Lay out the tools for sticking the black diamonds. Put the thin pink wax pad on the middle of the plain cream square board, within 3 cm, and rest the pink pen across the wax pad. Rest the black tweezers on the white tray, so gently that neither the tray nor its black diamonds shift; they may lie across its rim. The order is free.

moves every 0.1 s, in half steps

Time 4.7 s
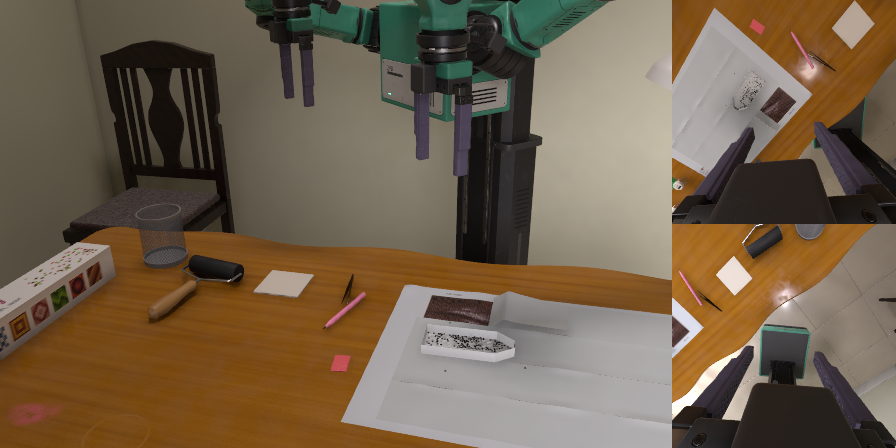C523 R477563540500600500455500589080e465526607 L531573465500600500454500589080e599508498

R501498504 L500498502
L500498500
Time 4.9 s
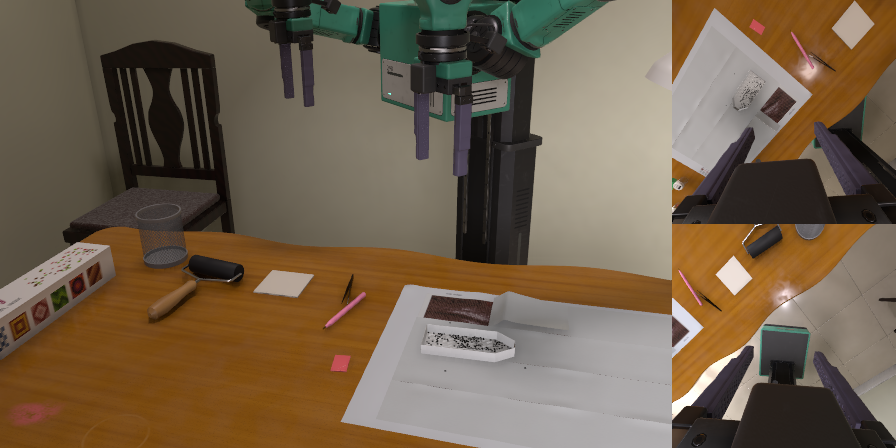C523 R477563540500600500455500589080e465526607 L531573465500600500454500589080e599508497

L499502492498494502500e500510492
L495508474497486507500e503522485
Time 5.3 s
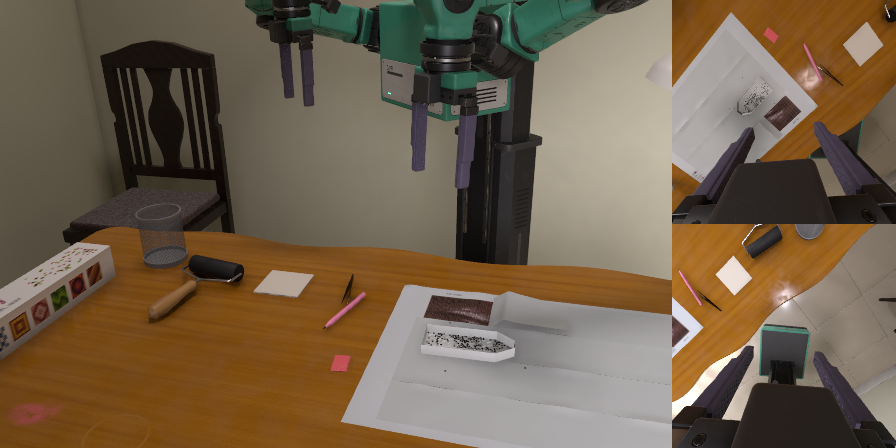C523 R477563540500600500455500589080e465526607 L530576457494600498443498582080e599513494

L483540430496464513500e495564462
L479556422496458513500e488576459
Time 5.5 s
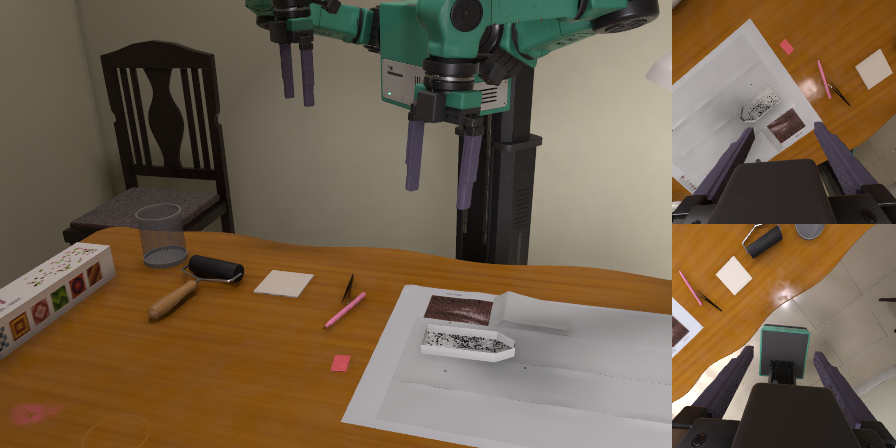C523 R477563540500600500455500589080e465526607 L528581449490599496432496573080e599520490

L475572423494454511500e478582459
L468584429493452507500e468590461
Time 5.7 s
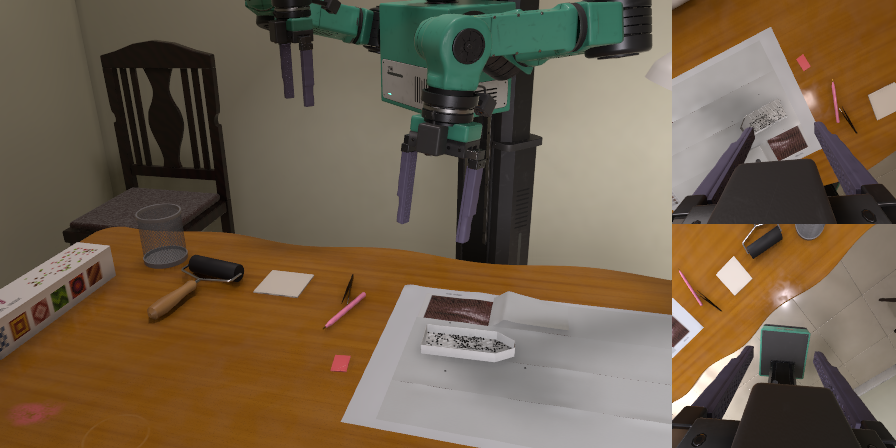C523 R477563540500600500455500589080e465526608 L525590440487599493420494560080e596529486

L460592436493454505500e455590466
R500500502 L448596449491458504500e446588472
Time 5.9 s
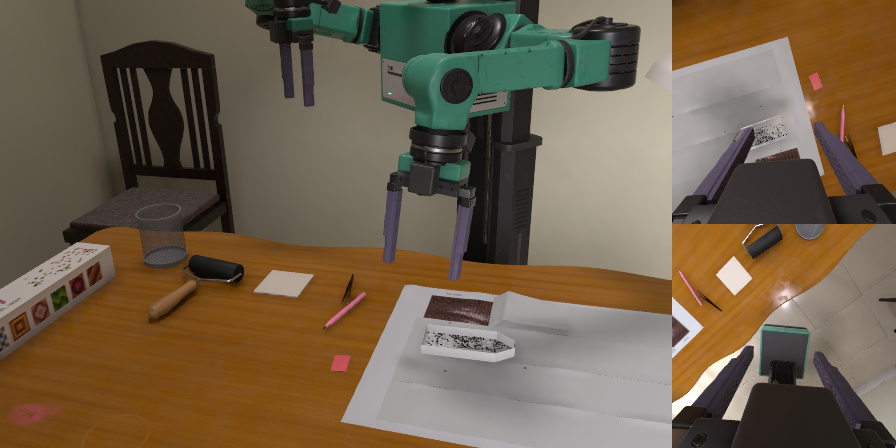C523 R477563540500600500455500589080e465526608 L521598435487599491413493549080e591540482

L440596464488462500500e439580481
L435586478484468499500e435568488
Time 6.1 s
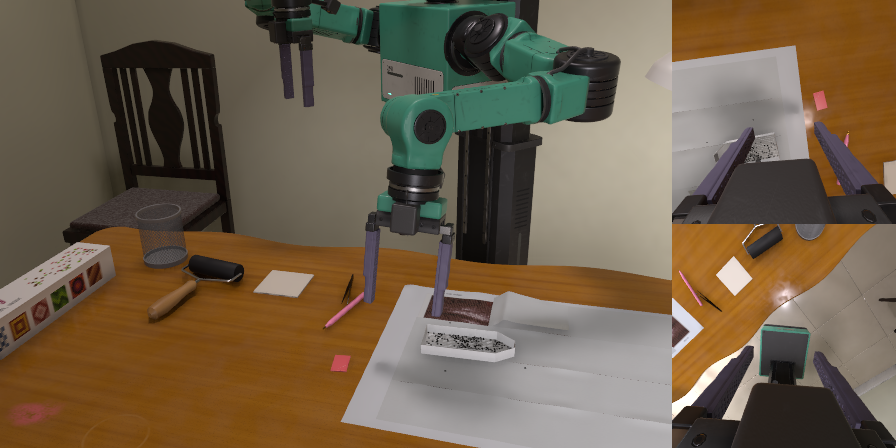C523 R477563540500600500455500589080e465526607 L512612430490598484406495533080e584549479

L429572489482476499500e432560495
L430558497482482499500e431552499
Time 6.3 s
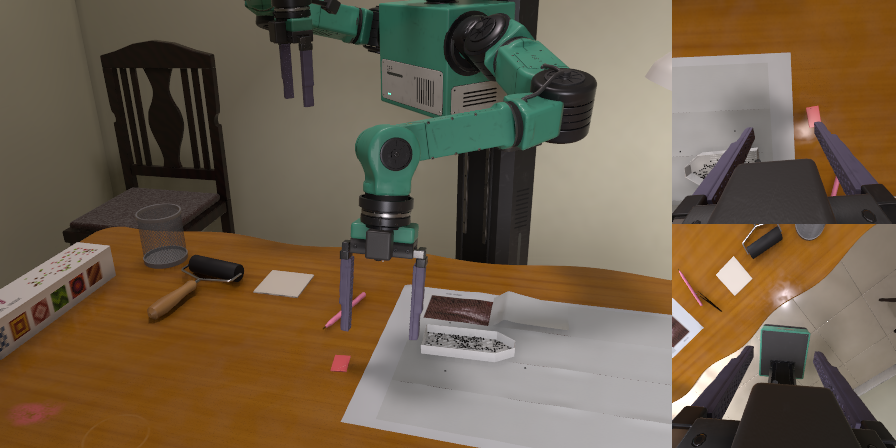C523 R477563540500600500455500589080e465526607 L505620429492597478403498525080e577556479

L433540502482486499500e436542504
L444528506484490501500e448532506
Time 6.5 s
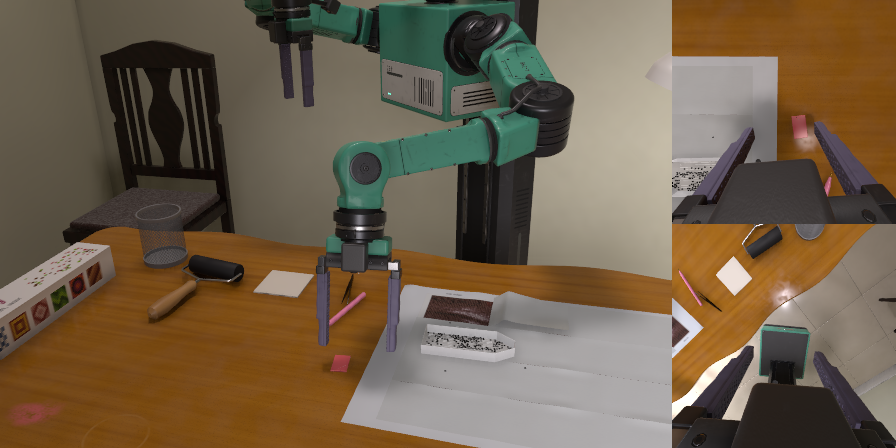C523 R477563540500600500455500589080e465526607 L499623429494596473402500521080e569560479

L458518506486494503500e467520506
L474506505490496502500
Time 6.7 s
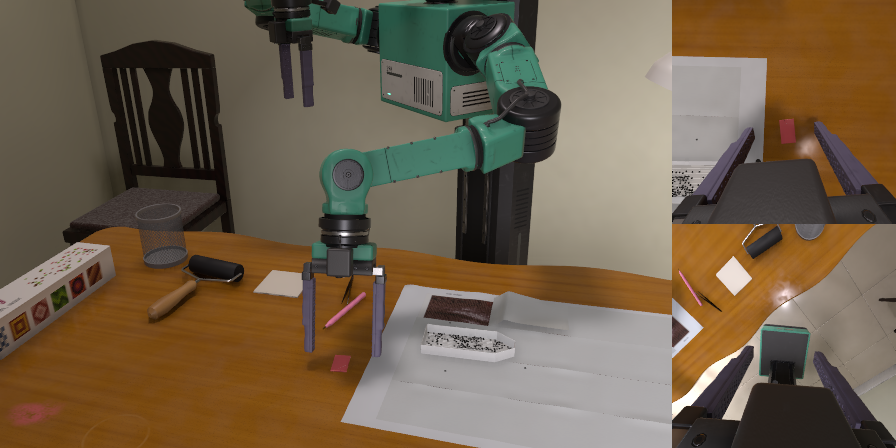C523 R477563540500600500455500589080e465526607 L494626429494595468402500519080e566563480

R503498504 L489500504
hold
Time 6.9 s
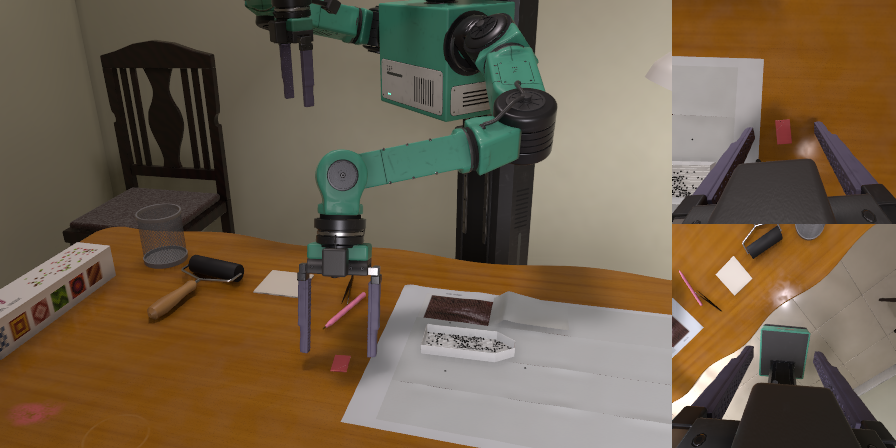C523 R477563540500600500455500589080e465526607 L493626429494594467402500518080e564563480

hold
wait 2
L503496504
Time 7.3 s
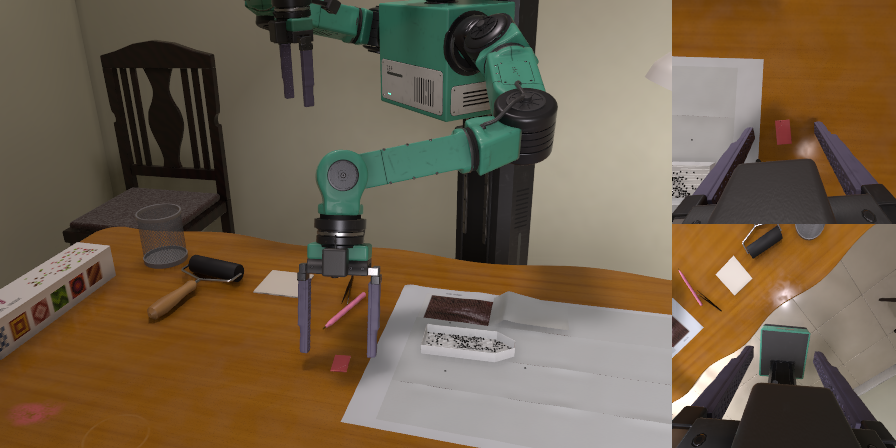C523 R477563540500600500455500589080e465526607 L493626429494594467402500518080e564563480

L503494506
hold
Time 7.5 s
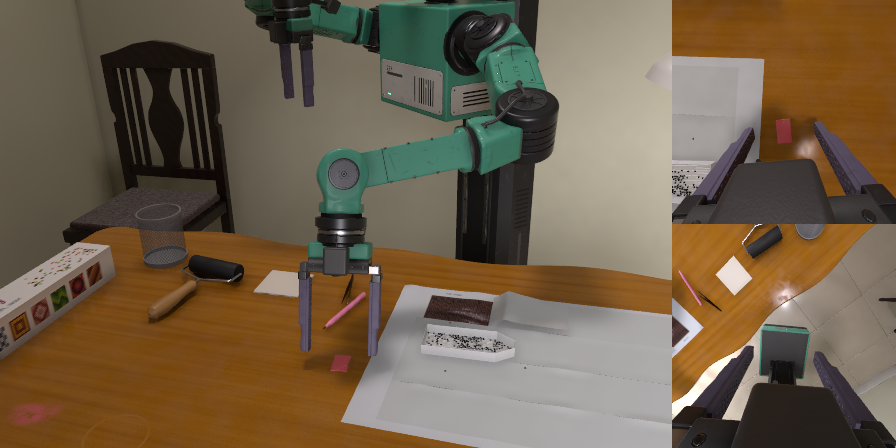C523 R477563540500600500455500589080e465526607 L493625430494594466402500518080e565563480

hold
hold
L500512498500500500460
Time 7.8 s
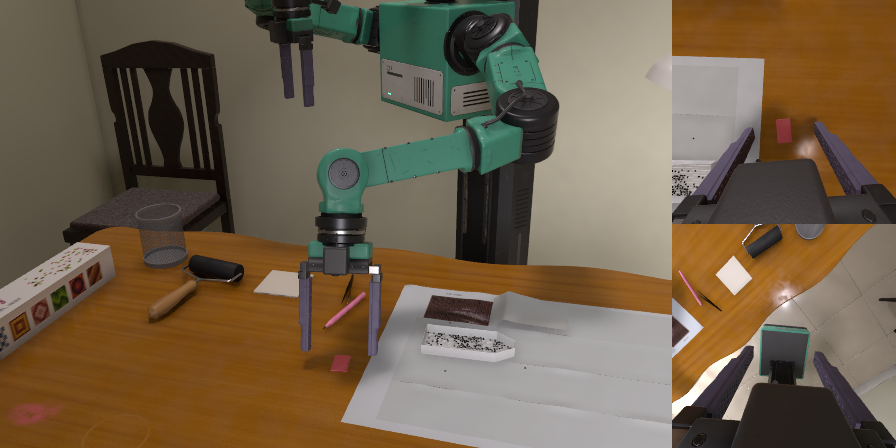C523 R477563540500600500455500589080e465526607 L493625430494594467402500518080e565563480

L501526494500500500460
L501526494500500500460
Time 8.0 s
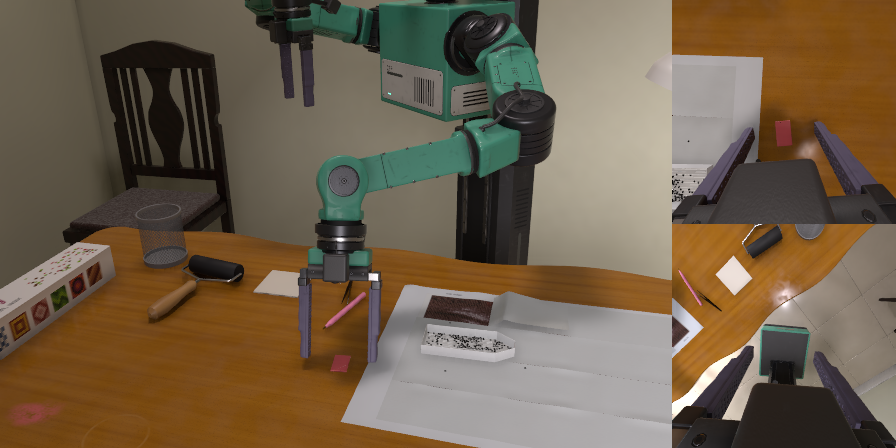C523 R477563540500600500455500589080e465526607 L493628429494594467402500518080e564564480

L501518496498500500465
L502508500
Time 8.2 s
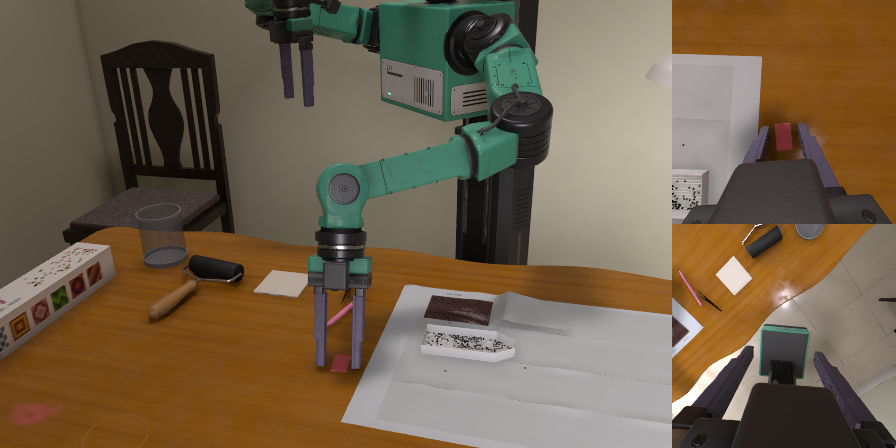C523 R477563541500600500455500589080e465526607 L493630428494594466402500518036e563565481

hold
L502510500502500500482
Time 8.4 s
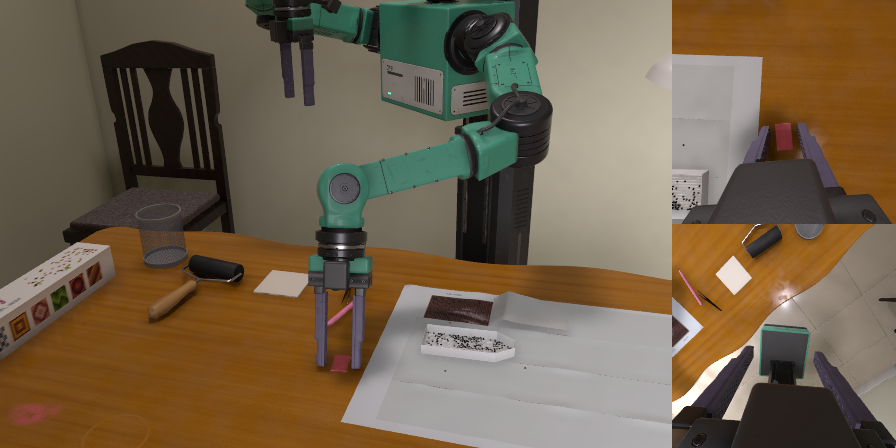C523 R477563541500600500455500589080e465526607 L493630428494594466402500518036e563565481

hold
L502510500500500500494
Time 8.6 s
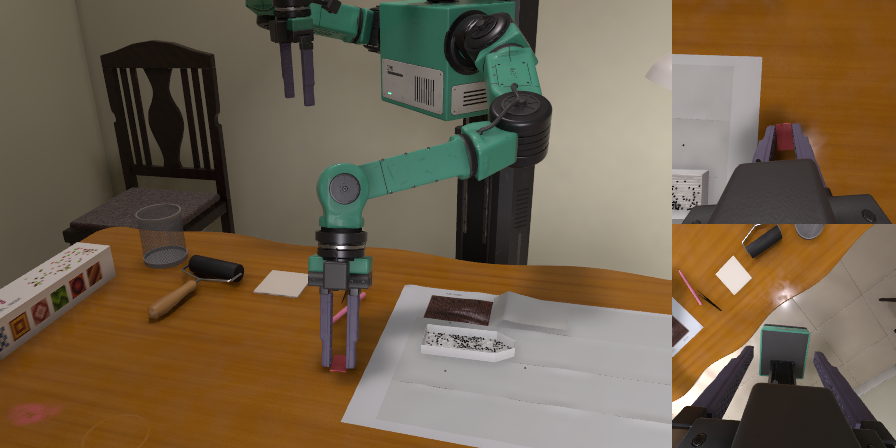C523 R477563541500600500455500589080e465526607 L493630428494594466402500518021e563565481

hold
hold
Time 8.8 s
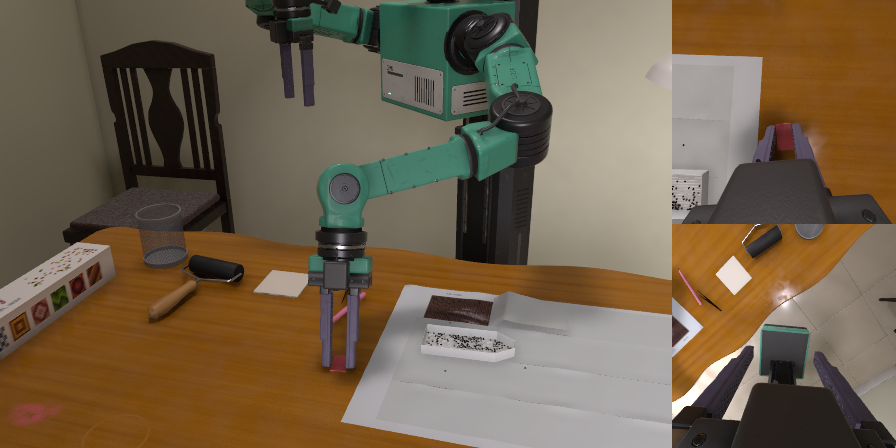C523 R477563541500600500455500589080e465526607 L493630428494594466402500518021e563565481

hold
R494498511e497492515 L500490502
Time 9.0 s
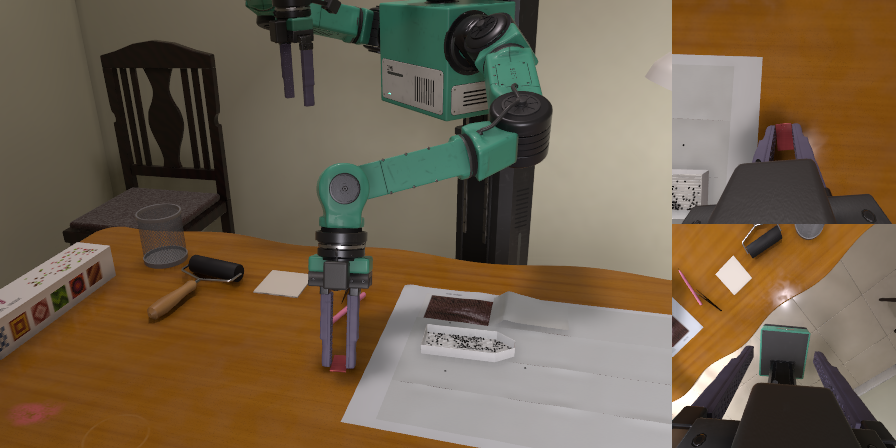C523 R477563541500600500454500589080e465526607 L493630428494594466402500518021e563565481

R488498525e494484534 L498470511
R483498540e493480548 L489454537500498500500
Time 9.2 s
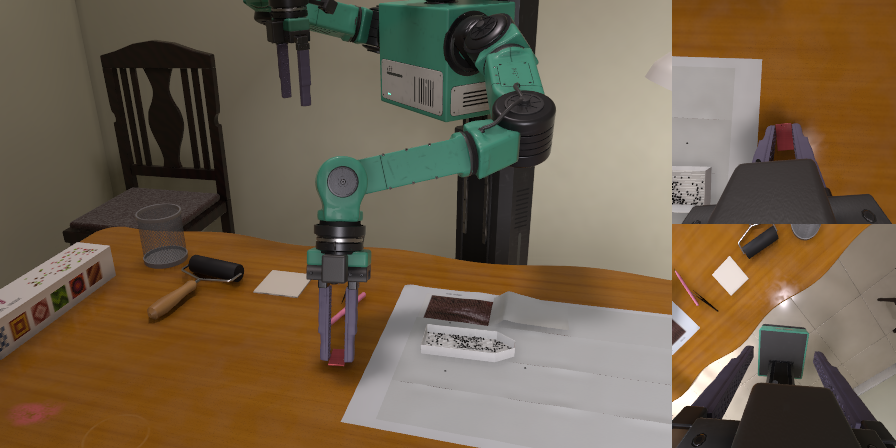C523 R475564543500600500454500589080e464525611 L492627430494594466402500518021e564564480

R481494552e494480554 L478454569500496500500
R485494548e496484545 L470468587500496498500
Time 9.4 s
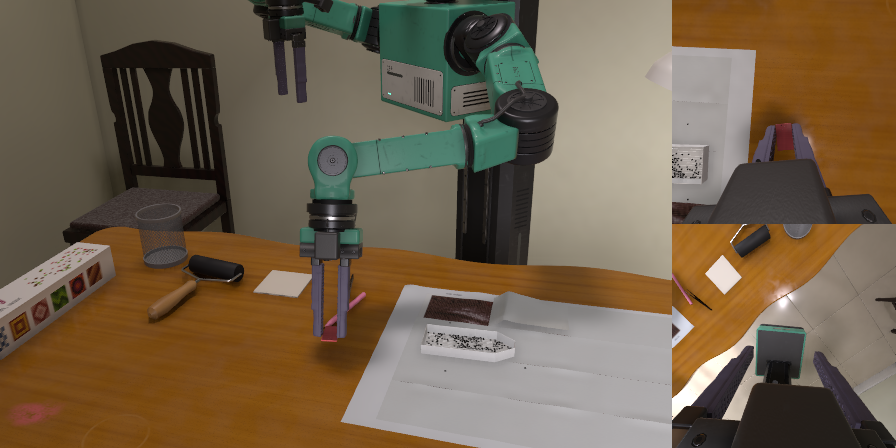C523 R473563548500600500455500589080e463522617 L490623436494594466401499516021e564563480

R490498532e499490529 L465486594502494498500
R494500513 L463496594502494500500
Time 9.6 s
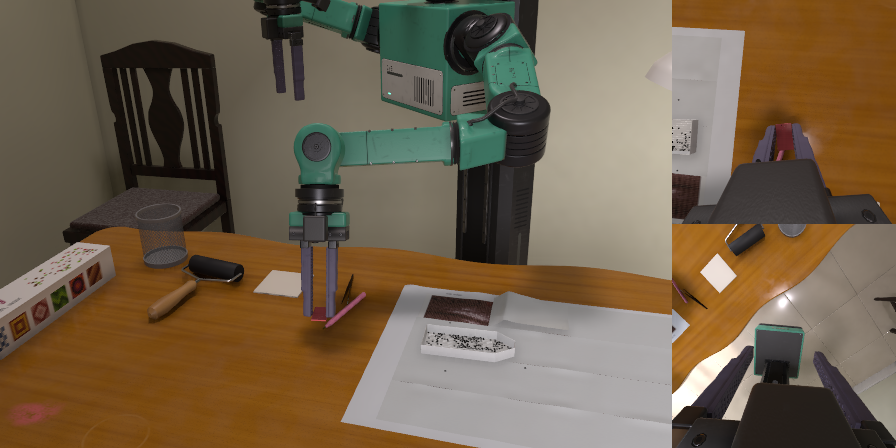C523 R472563552500600500454500589080e463521621 L485621449495594466401500514021e562564481

L463498594500494500500
R500498502 L465498596500494500500
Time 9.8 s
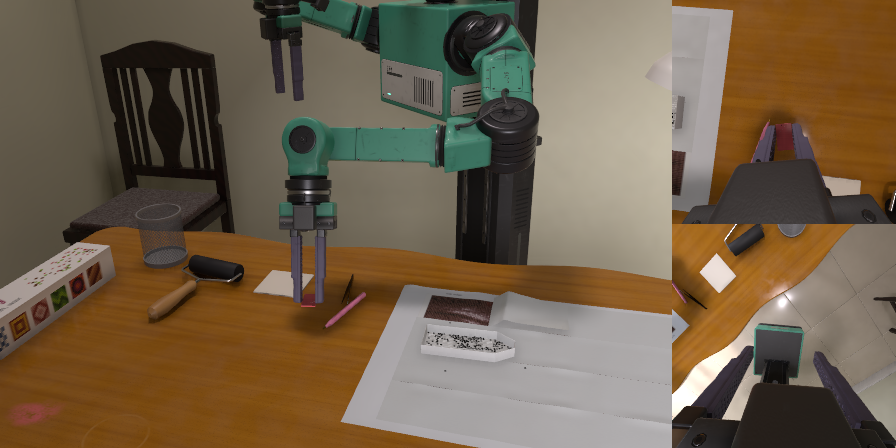C523 R472563552500600500454500589080e463521621 L481621459496594466401500512021e559567482

L465496596500494500500e456518516
L465498596500494500500e451516519
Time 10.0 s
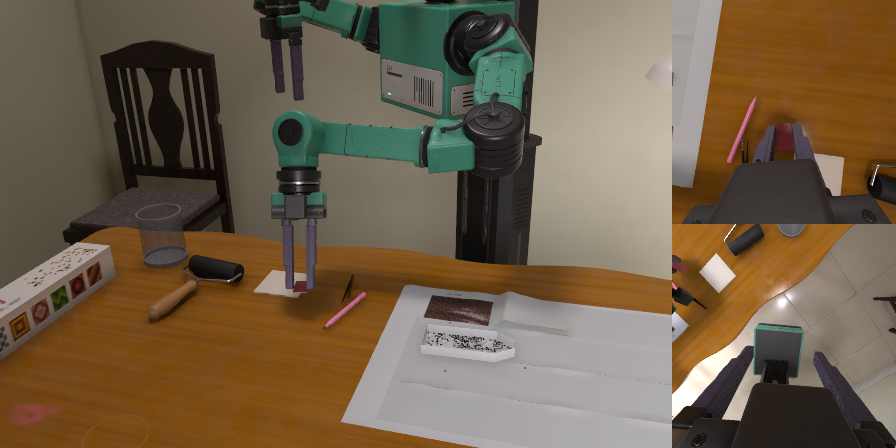C523 R472563552500600500455500589080e463521621 L477621470497594465400500509021e554569484

L463502594500496500500e448518524
L468514587502496500500
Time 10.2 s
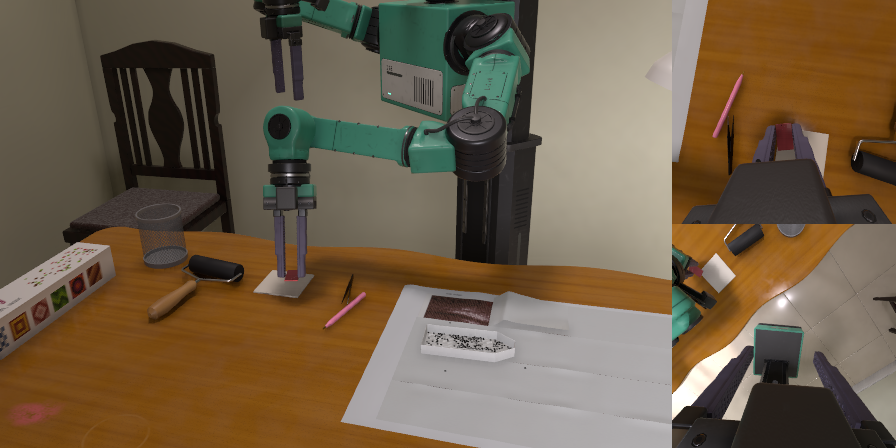C523 R472563552500600500455500589080e463521621 L473622480497594466400500508021e549571486

L471522575
L481526550
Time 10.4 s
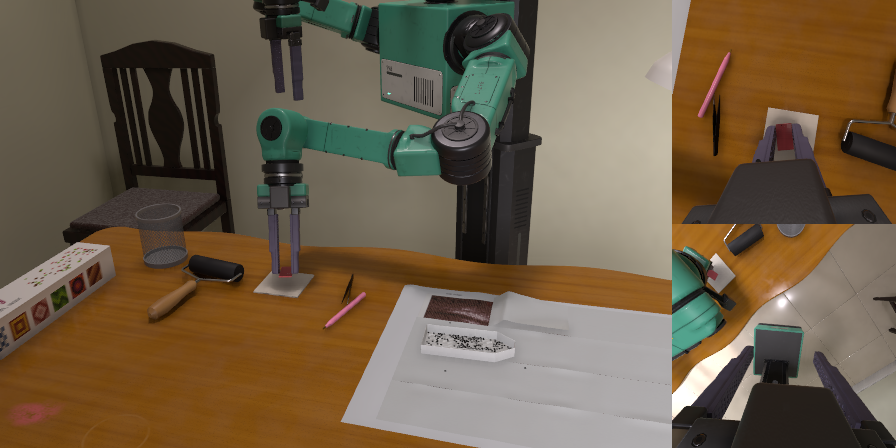C523 R472563552500600500455500589080e463521621 L470624486498594466400500507021e544573490

L493526526
L500516510
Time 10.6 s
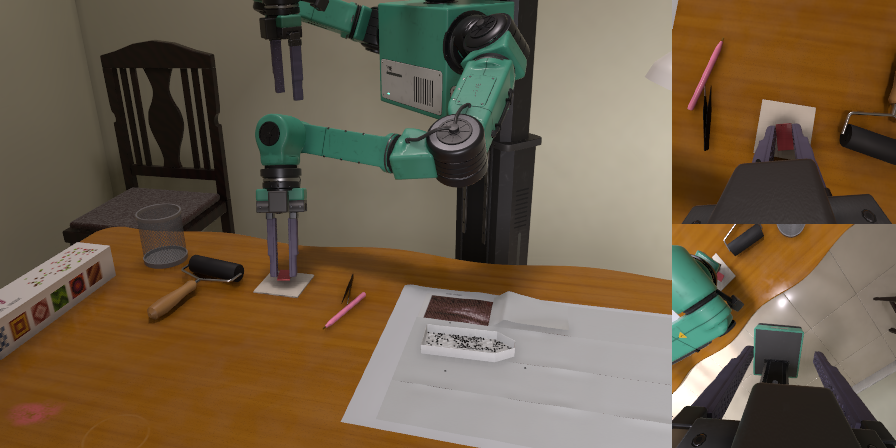C523 R472563552500600500455500589080e463521621 L469627489498594466400500507021e543575491

hold
hold
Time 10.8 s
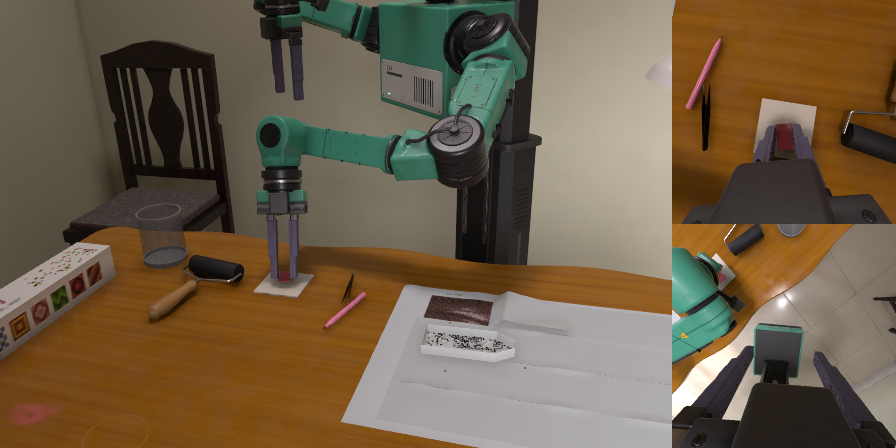C523 R472563552500600500455500589080e463521621 L469628489498594466400500507021e543575491

L500498502
hold
hold
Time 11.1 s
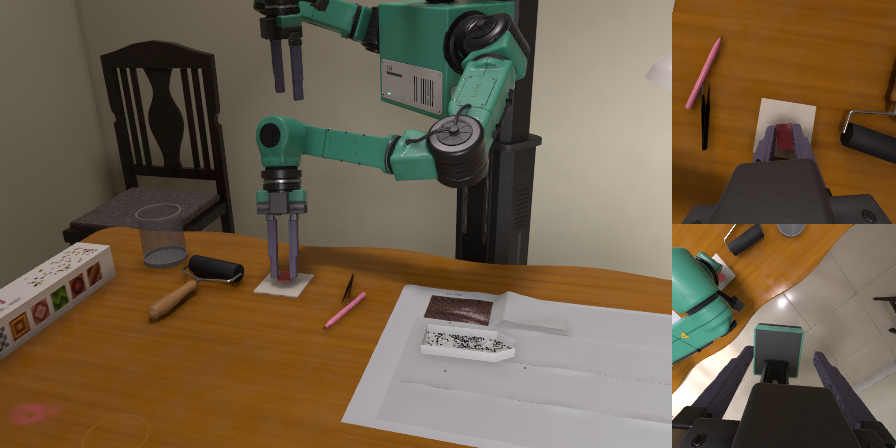C523 R472563552500600500455500589080e463521621 L469628490498594466400500507021e543575492

hold
R503498504
hold
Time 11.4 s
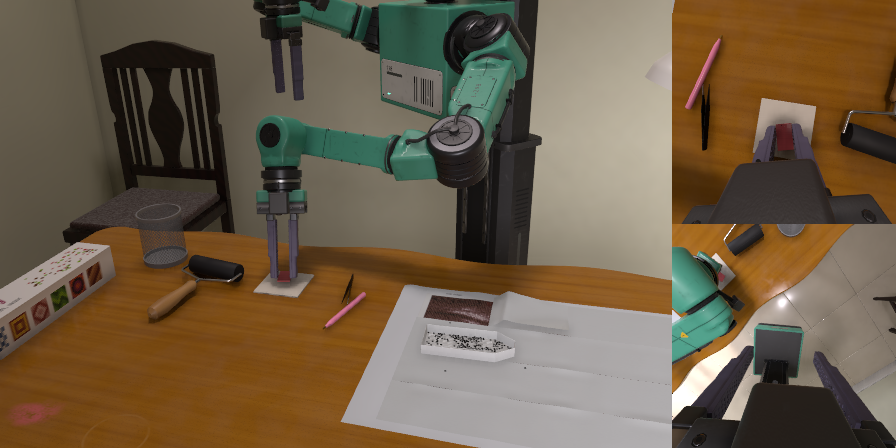C523 R472563552500600500455500589080e463521621 L469628490498594466400500507021e543575492

hold
hold
L501502496
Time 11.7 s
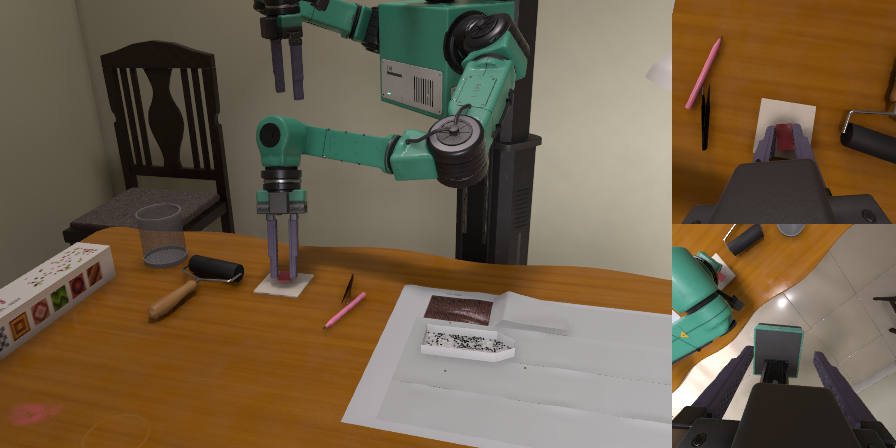C523 R472563552500600500455500589080e463521621 L469628489498594466400500507021e543575491

L500506492
L501506494
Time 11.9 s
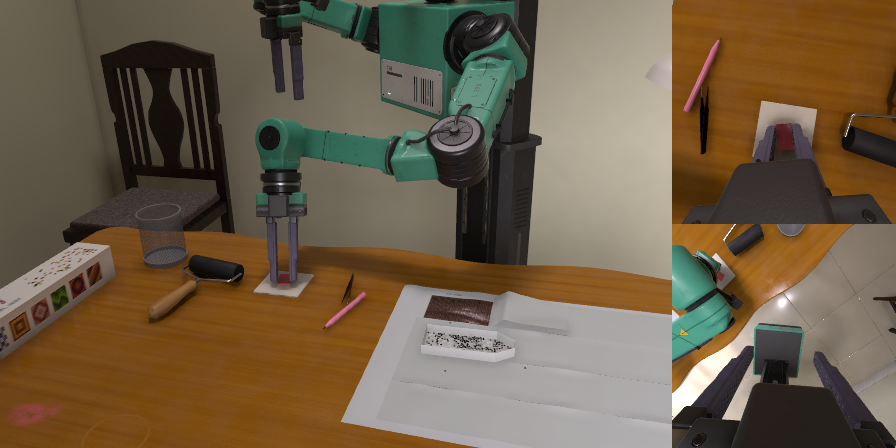C523 R472563552500600500455500589080e463521621 L469629488498594466400500507021e543575491

L501504496498500500514
L502502498498500500513
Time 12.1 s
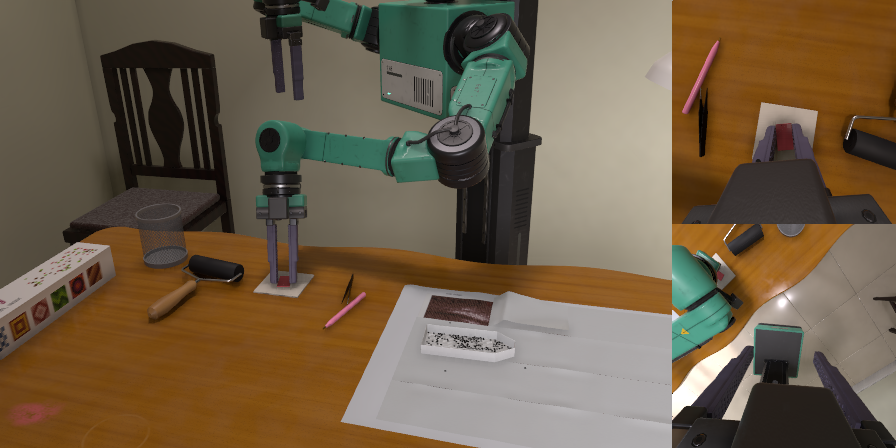C523 R472563552500600500455500589080e463521621 L469629488498594466400500507034e543575491

hold
L500498502
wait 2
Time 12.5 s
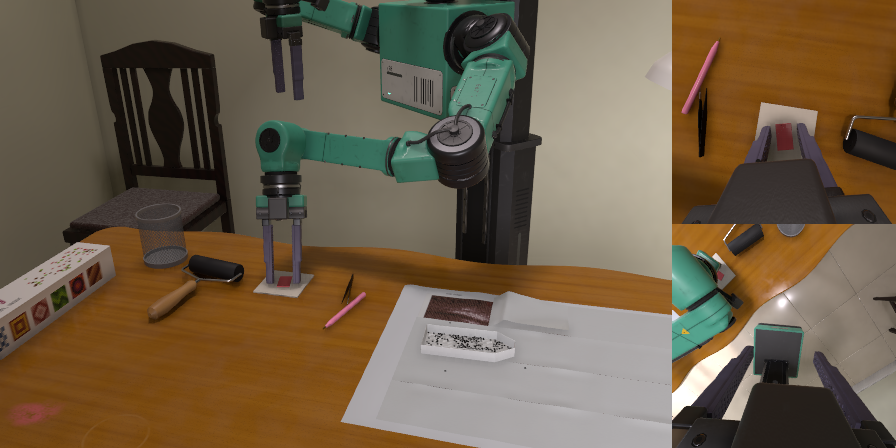C523 R472563552500600500455500589080e463521621 L469629488498594466400500507034e543575492

hold
L506476501500500500492
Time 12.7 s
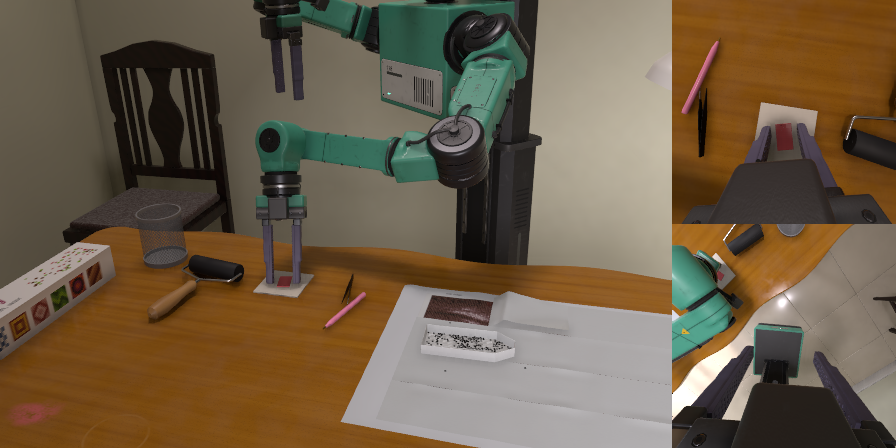C523 R472563552500600500455500589080e463521621 L469629488498594466400500507034e543575492

L518454499
L550452493500504500500
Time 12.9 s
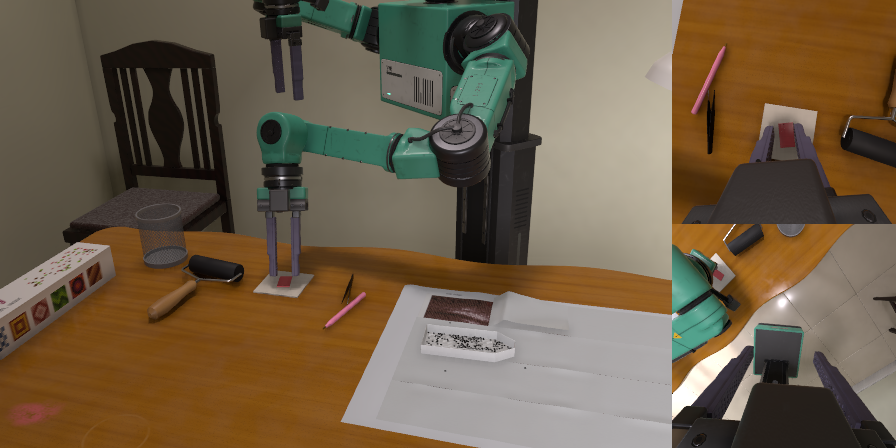C523 R472563552500600500455500589080e463521621 L470626488497594466400500507026e544574490

L583462488500508500500
L601478485500510500500e599472461
